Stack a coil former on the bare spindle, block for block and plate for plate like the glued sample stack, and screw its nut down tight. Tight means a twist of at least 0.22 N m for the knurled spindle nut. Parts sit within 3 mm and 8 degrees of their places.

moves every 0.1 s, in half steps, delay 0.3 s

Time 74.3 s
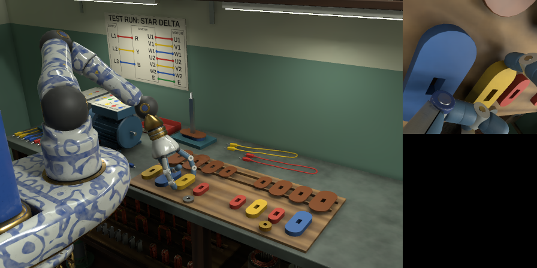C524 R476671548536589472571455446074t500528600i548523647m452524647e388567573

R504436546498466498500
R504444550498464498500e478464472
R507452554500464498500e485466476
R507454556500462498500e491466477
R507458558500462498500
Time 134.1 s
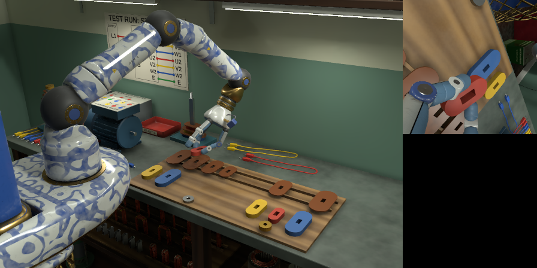C524 R496647560447580472416455530068t500492647i571541647m469520649e471552542

R498466567502538500500
R498468567502538500500
R496466567500538502500
R496466565500538502500
R496468567502540500500
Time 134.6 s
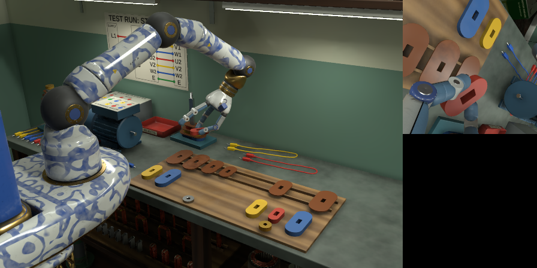C524 R495638579441580493432455558068t500492647i571541647m469520649e470552544

R496466567502540500500
R496466567500538500500
R496468567500538500500
R496466567502540502500
R496464567502540500500
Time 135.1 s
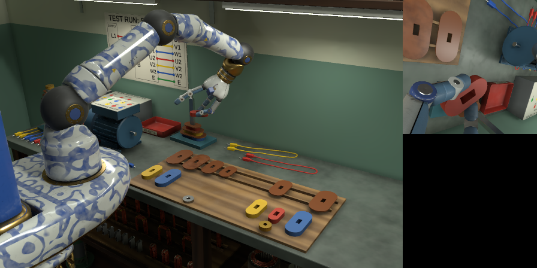C524 R494630596441580511453455576068t500492647i571541647m469520649e469551544

R496466567502538500500
R496468567502536500500
R497466569502532500500
R497464569500524500500
R496470561500514500500
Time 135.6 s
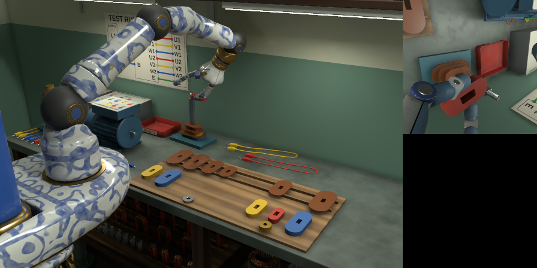C524 R493620616450580533486455588068t500492647i571541647m469520649e464547546

R498476549502508500500
R498484534
R499488522
hold
R500498502
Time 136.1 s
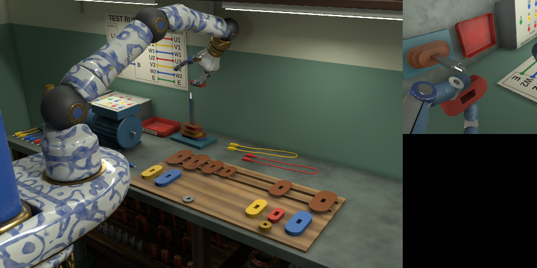C524 R492613631454580539497455589068t500492647i571541647m469520649e462551551

hold
hold
R488504500500504498500
R476508499500508498500e469460498
R468510498501510496500e464454499
R469512498501508496500
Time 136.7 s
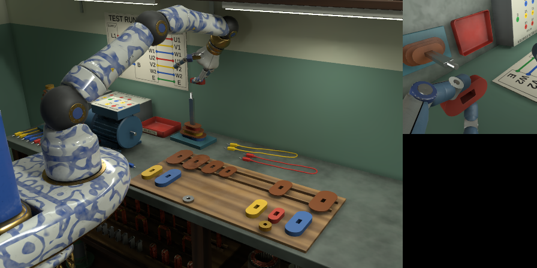C524 R492613633454580540497454589068t500492647i571541647m469520649e462551551

R482520498
R494526499
R500526500
R500522498
R500518498
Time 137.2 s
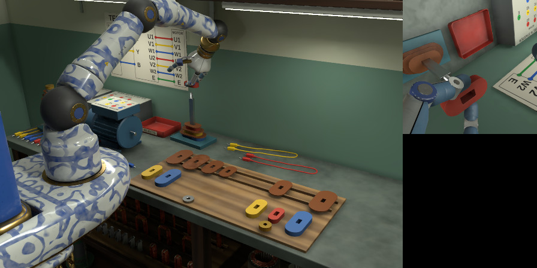C524 R485617632459580543502454589068t500492647i571541647m469520649e456544551

R502514500
hold
R500502500
Rt500499501
Rt500498501
